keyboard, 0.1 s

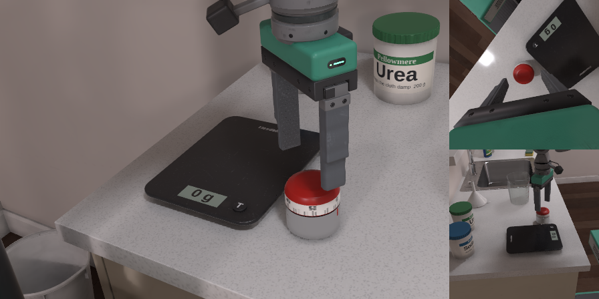R 54 355 554, -1 100 0, -39 0 92, 83. Camera 1359, -6 52 85, 99 11 0

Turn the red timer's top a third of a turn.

> f1 q1
